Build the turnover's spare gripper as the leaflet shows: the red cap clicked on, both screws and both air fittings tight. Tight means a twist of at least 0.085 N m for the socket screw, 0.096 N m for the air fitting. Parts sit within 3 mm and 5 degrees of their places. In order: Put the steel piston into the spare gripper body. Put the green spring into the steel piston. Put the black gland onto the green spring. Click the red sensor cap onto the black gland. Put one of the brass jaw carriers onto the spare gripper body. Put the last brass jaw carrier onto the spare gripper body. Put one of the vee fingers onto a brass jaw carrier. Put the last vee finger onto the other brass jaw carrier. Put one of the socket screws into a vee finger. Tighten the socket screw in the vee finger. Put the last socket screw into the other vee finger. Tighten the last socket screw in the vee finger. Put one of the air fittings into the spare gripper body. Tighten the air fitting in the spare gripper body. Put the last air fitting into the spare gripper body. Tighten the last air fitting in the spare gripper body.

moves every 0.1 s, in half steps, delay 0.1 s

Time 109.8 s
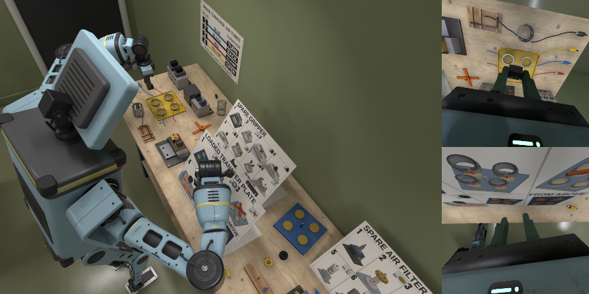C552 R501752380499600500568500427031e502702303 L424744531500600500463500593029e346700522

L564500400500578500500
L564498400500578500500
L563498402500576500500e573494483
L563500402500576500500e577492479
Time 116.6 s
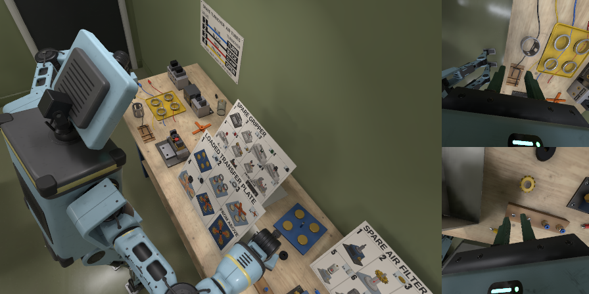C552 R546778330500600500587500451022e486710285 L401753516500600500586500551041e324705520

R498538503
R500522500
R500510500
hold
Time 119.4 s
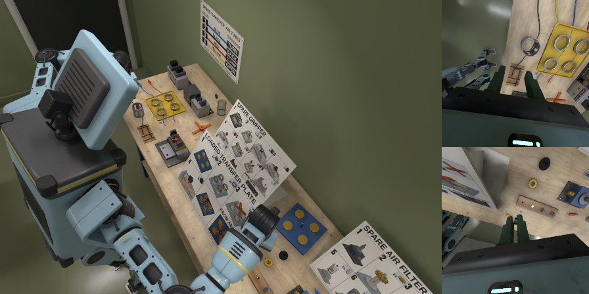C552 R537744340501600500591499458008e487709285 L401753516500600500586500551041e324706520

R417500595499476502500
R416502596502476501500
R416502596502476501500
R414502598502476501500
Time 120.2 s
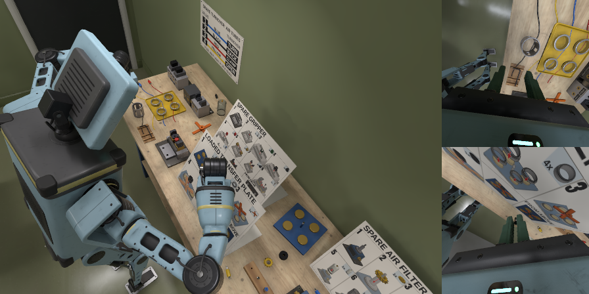C552 R501744382500600499600500493008e503700306 L401753516500600500586500551041e324706520

R427502605502476501500
R436500612502476501500
R445502617500478503500
R454502619502478501500
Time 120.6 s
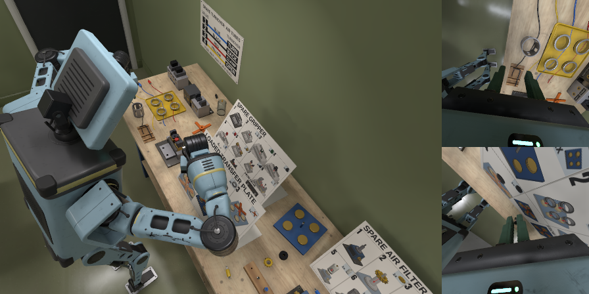C552 R487744405500600499599500510008e511693333 L401753516500600500586500551041e324705520

R456502620502476501500e506478633
R456500620500476500500
R456500620501476498500
R456500623503476500500
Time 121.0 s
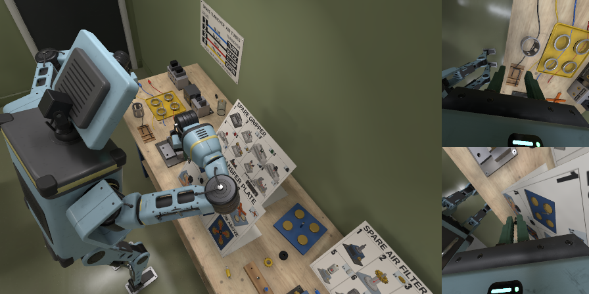C552 R478744431500600499596500528008e510690362 L401753516500600500586500551041e324706520

R457502621502476501500
R457502618502478501500e455498614
R457508618503478500500
R461518609503478500500
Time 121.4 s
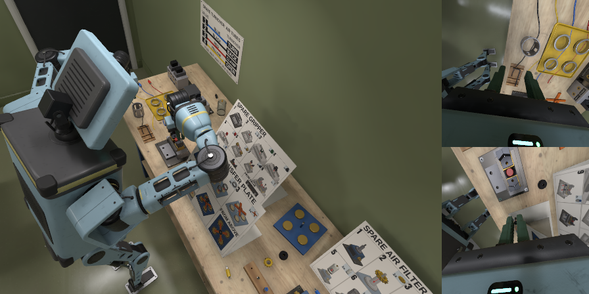C552 R468745457500600499590501544008e501690388 L401752516500600500586500551041e324705520

R473546578501484498500
R488566541501492498500 L500500500
R499562514
R502546504
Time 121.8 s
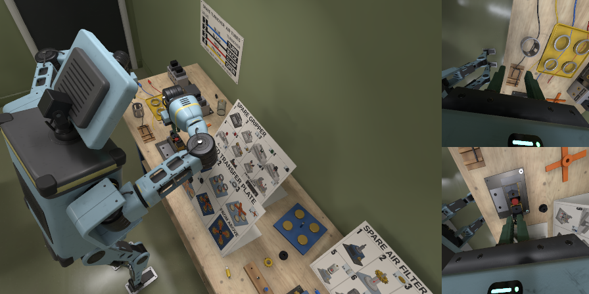C552 R464756468500600499586500551008e495697398 L401753517500600500586500551041e324706520

R500524500
R500508500
hold
hold
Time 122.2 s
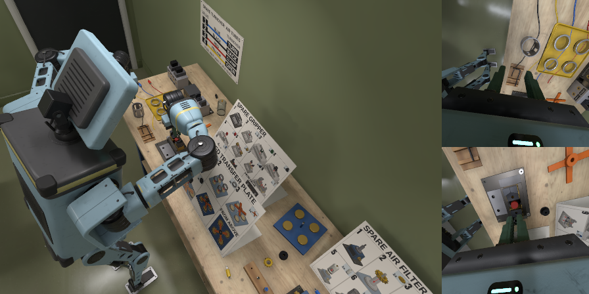C552 R464759468500600500586500551008e495698398 L401753516500600500586500551041e324705520

R503504500500508500500
R502512501500516500500
R502522501500514500500
R500530500500510500500
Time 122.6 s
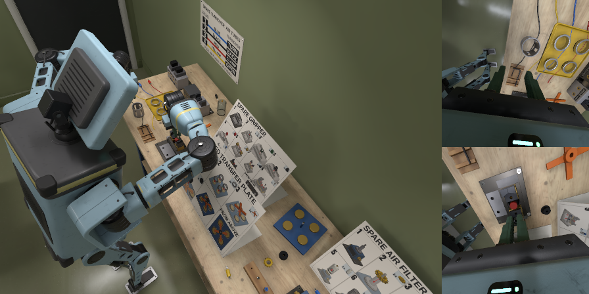C552 R465762468500600500590500544008e495699399 L401753516500600500586500551041e324705520

R500528500
R500518500
R500508500
hold
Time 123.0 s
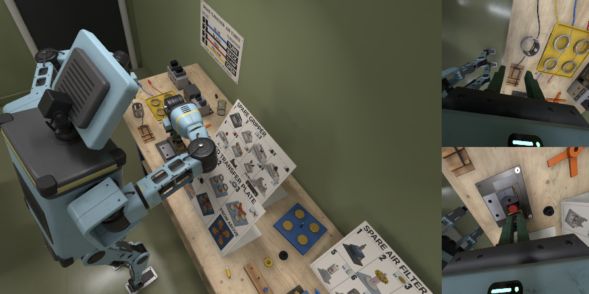C552 R465766468500600500591500542008e495702399 L401753516500600500586500551041e324705520

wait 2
R500502500
R500504500
R500504500
R500506500
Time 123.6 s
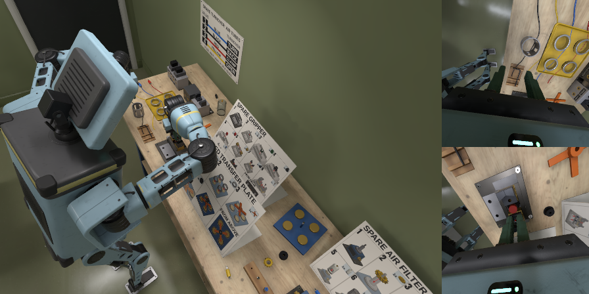C552 R465767468500600500591500542008e495702399 L401753516500600500586500551041e324705520

R500508500
R500508500
R500508500
R500510500
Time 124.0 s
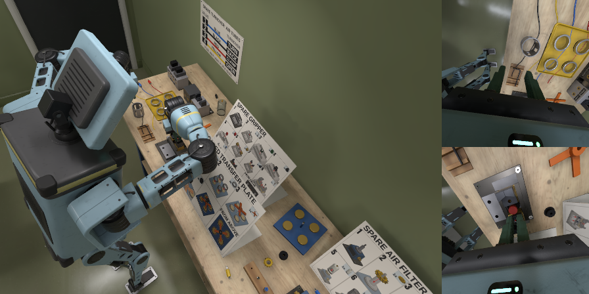C552 R465768468500600500591500542008e495703399 L401753516500600500586500551041e324705520

hold
hold
hold
R500502500
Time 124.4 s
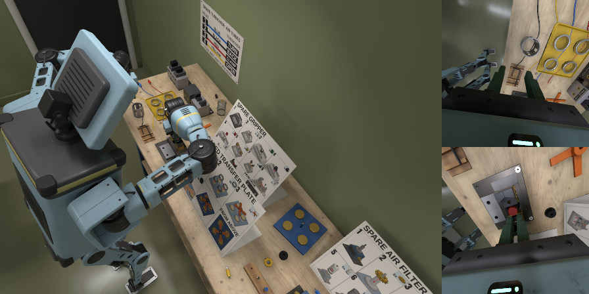C552 R465769468500600500591500542008e495704399 L401753516500600500586500551041e324705520

R500504500500504500500
R502504501502522501500
R502504501502536501500
R502504501500528500500
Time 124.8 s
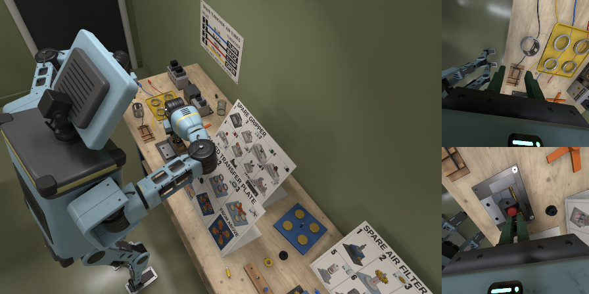C552 R465770468500600501596500528008e496704399 L401753516500600500586500551041e324705520

hold
hold
R500504500500500500510
R500504500500500500507
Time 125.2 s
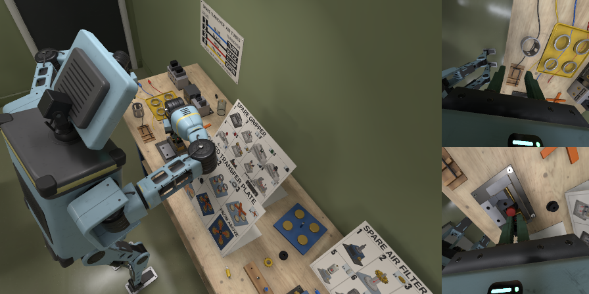C552 R465770468500600500597500524008e495704399 L401753516500600500586500551041e324705520

hold
hold
R500496500
R500490500
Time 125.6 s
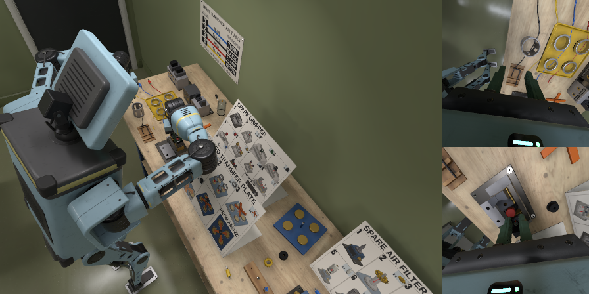C552 R465770468500600500597500524015e495704399 L401753516500600500586500551041e324705520

R500482500
hold
hold
R500500500
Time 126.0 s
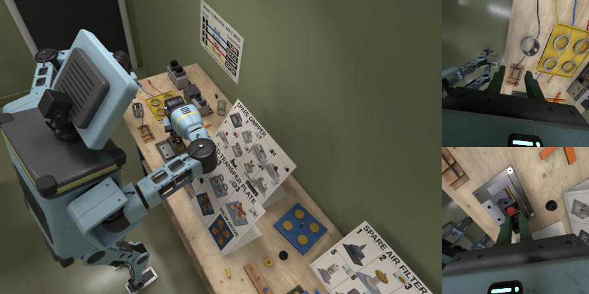C552 R465768468500600500597500524015e495703399 L401753516500600500586500551041e324705520

hold
R500500500500500500485
R500500500
hold
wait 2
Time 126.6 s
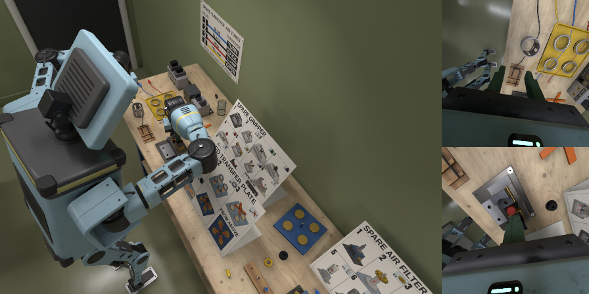C552 R465768468500600500597500524000e495703399 L401753516500600500586500551041e324705520

R502502494
R503506490
R503508492
R501508498499508502500
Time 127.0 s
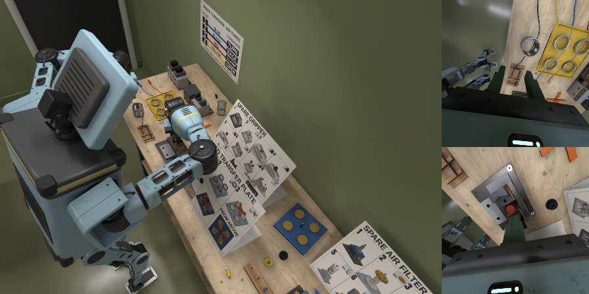C552 R465769467500600500597500524000e496703398 L401753516500600500586500551041e324705520

R500506500500548503500e500494500
R500506500500592500500
R500506500500614500500
R500506500499618502500
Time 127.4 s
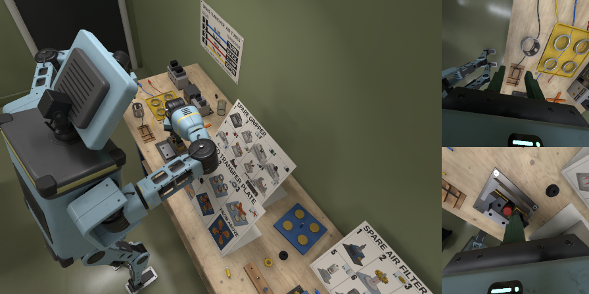C552 R466769467500600500594500467000e496701398 L401753516500600500586500551041e324706520

R499506502499618502500
R499506502500618500500
R499506502500618500500
R499506502502618501500
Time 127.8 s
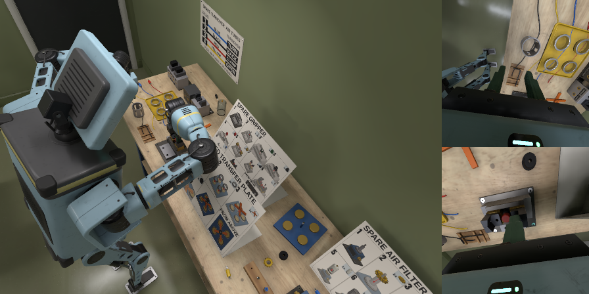C552 R465769467500600500535500406000e496701398 L401753516500600500586500551041e324706520

R499506502502618501500e499488502
R500506500499618502500
R499506502499618502500
R499506502500610500500
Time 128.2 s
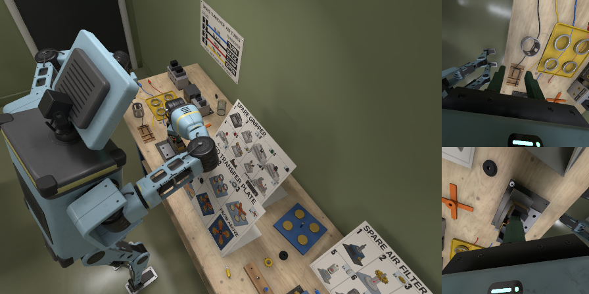C552 R465769467500600500449500414000e496698398 L401753516500600500586500551041e324706520

R499506502500570500500
hold
hold
hold
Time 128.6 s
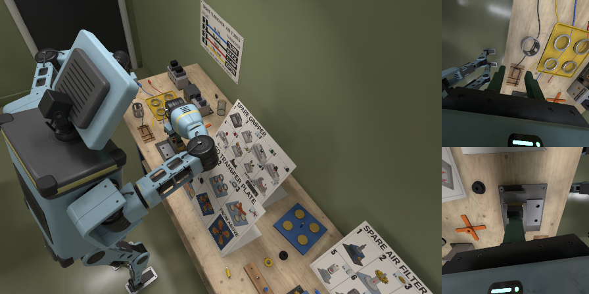C552 R465769467500600500425500433000e495698398 L401753516500600500586500551041e324706520

R499500502
R499496502500492500500
R499494502500450500500
R500496500500406500500
R501500498500388500500
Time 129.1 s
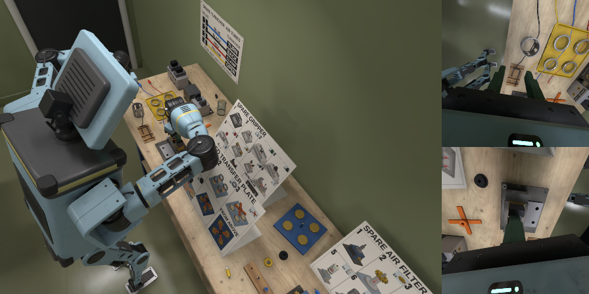C552 R465768467500600500445500416000e495698398 L401753517500600500586500551041e324706520

R501500498500384500500
R500500500500382500500
R499500502500380500500
R500502500501382498500e501502498
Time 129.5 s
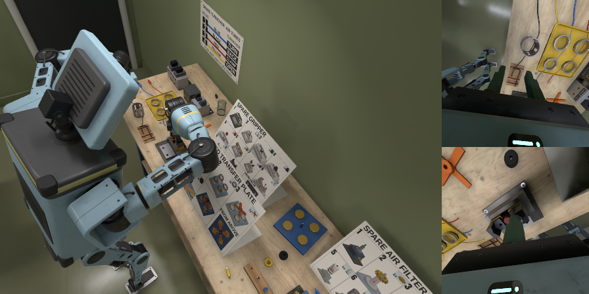C552 R465768467500600500529500404000e496700398 L401753516500600500586500551041e324706520

R500500500501382498500
R500500500500380500500
R500502500500384500500
R502500501500382500500
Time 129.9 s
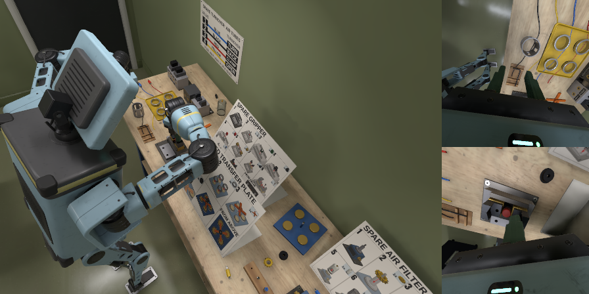C552 R465768467500600500596500473000e496702398 L401753516500600500586500551041e324706520

R500500500500382500500
R498500499500384500500
R500500500501384498500e500500500
R500500500501382498500
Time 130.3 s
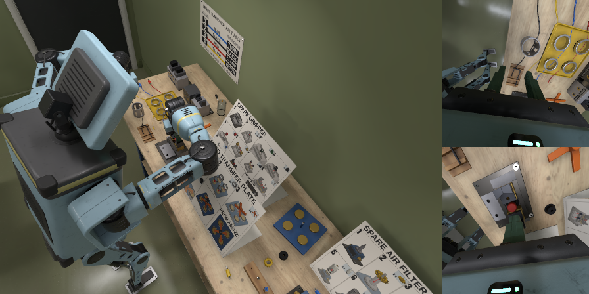C552 R465768467500600500582500558000e497703397 L401753516500600500586500551041e324706520

R500500500500380500500
R500502500500382500500
R500500500500382500500
R500500500500382500500
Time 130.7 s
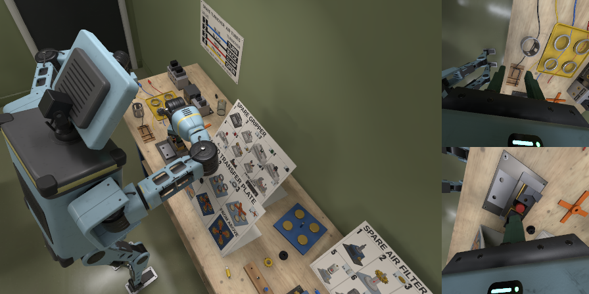C552 R465768467500600500506500600000e497704397 L401753516500600500586500551041e324706520

R500500500501382498500
R500500500501382498500e499498502
R500500500498384499500
R500500500500382500500
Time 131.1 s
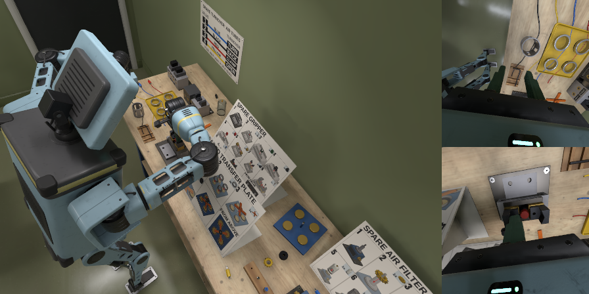C552 R465768467500600500433500575000e497705397 L401753516500600500586500551041e324706520

R500502500500382500500
R500500500501384498500
R500500500501390498500
R500506500500432500500
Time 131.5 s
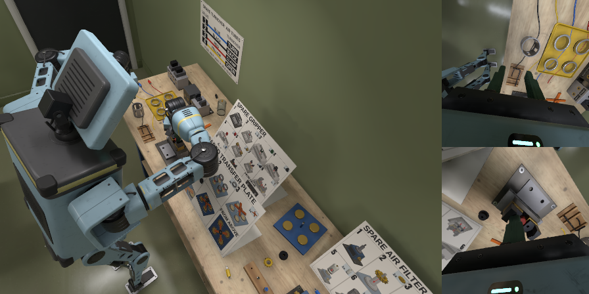C552 R465768467500600500400500496000e497706397 L401753516500600500586500551041e324706520

R500512500498484499500
R500508500500546500500
R500506500500594500500e499494502
R500506500499616502500
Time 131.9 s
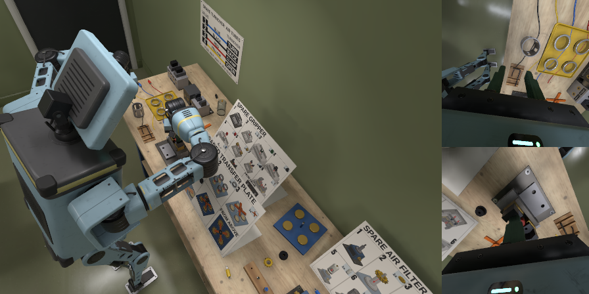C552 R465769467500600500401500511000e497706397 L401753516500600500586500551041e324706520

R500506500499620502500
R500506500500620500500
R500506500500620500500
R499506502502620501500
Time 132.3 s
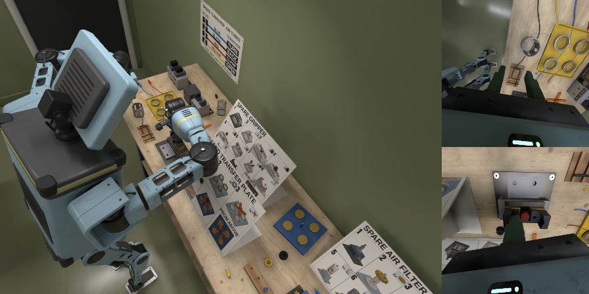C552 R465769467500600500437500578000e497705397 L401753516500600500586500551041e324706520

R499506502500620503500
R499506502500620503500e499494502
R499506502500620500500
R499506502500622500500
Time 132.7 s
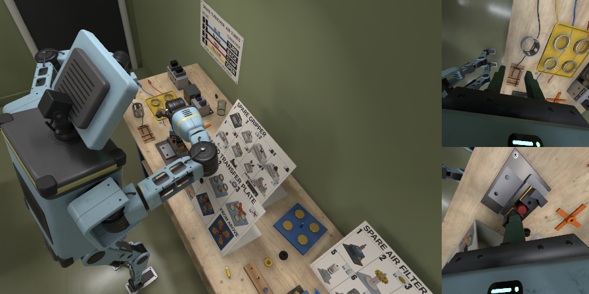C552 R465769467500600500521500598000e497705397 L401753516500600500586500551041e324706520

R500506500500620500500
R500506500502620501500
R502506501502620501500
R502506501499620502500
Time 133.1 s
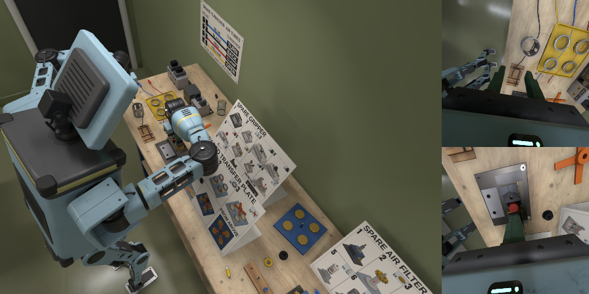C552 R465769467500600500589500545000e497704397 L401753516500600500586500551041e324706520

R502506501499622502500
R500506500500620500500e499492502
R500506500500620500500
R502506501500620500500
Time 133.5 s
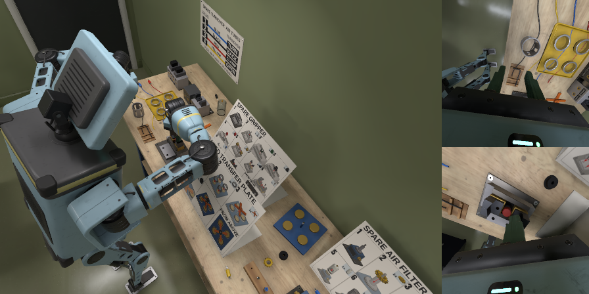C552 R465769467500600500591500458000e496703398 L401753516500600500586500551041e324706520

R502506501500618500500
R502506501500620500500
R500506500500620500500
R500506500500620500500e500492500
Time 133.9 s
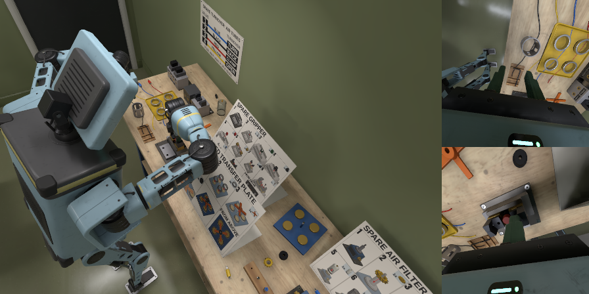C552 R465769467500600500514500401000e496702398 L401753516500600500586500551041e324706520

R500506500500620503500
R500506500500620503500
R500506500500612500500
R500506500500572500500
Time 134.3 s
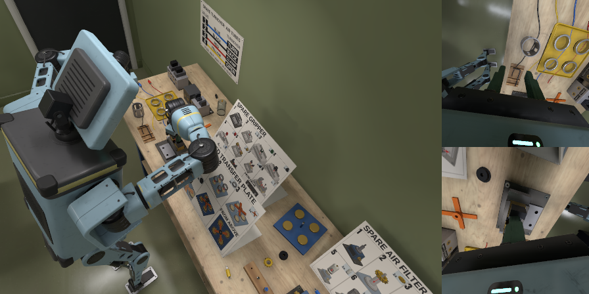C552 R465769467500600500433500425000e496700398 L401753516500600500586500551041e324706520

R500506500500526500500
hold
hold
R500500500
R500496500499494502500
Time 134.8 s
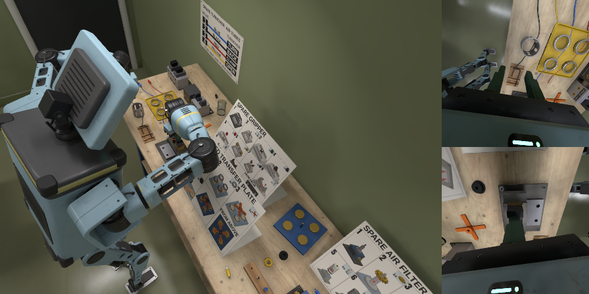C552 R465769467500600500426500433000e496700398 L401753516500600500586500551041e324706520

R500494500500452500500
R500496500500406500500
R500500500500386500500
R500500500500384500500e498502499
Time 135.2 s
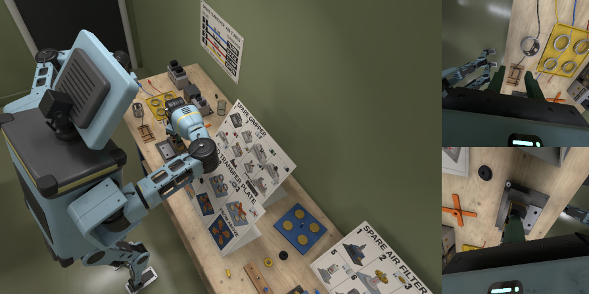C552 R465768467499600500475500403000e496701398 L401752516500600500586500551041e324706520

R500500500501382498500
R500500500501382498500
R500504500500382500500
R502500501500382500500
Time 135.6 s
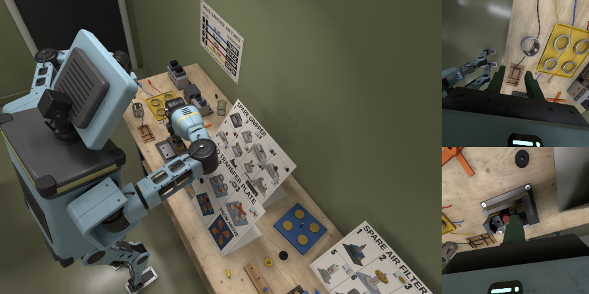C552 R465768467499600500559500419000e496702397 L401753516500600500586500551041e324705520

R500500500501380498500
R500500500501382498500
R500500500501384498500
R500500500500382500500
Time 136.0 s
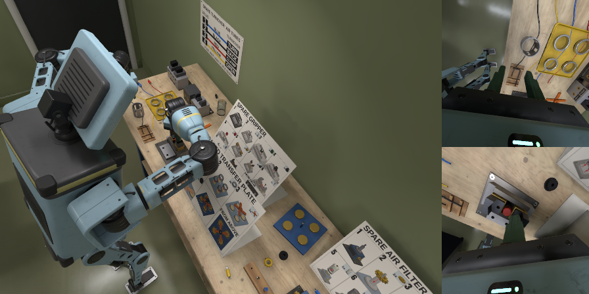C552 R465768467500600500600500495000e497704397 L401753516500600500586500551041e324705520

R500500500498382499500e499498502
R500502500500382500500
R500500500500382500500
R500500500501382498500
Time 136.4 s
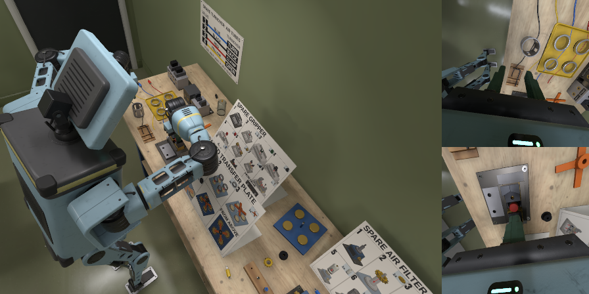C552 R465768467500600500567500575000e497704397 L401753516500600500586500551041e324705520

R500500500501382498500
R500502500500382500500
R500500500500382500500
R500500500500382500500
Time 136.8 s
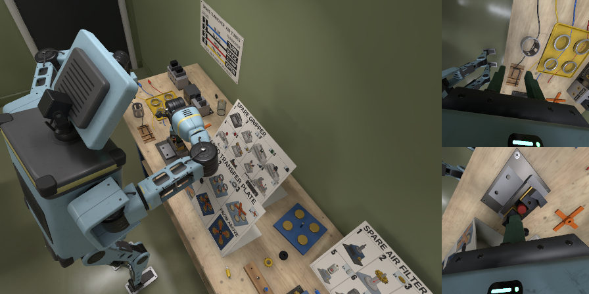C552 R465768467499600500495500600000e497705397 L401753516500600500586500551041e324705520

R500500500501382498500
R500500500501382498500e499496502
R500500500498382499500
R500500500498382499500
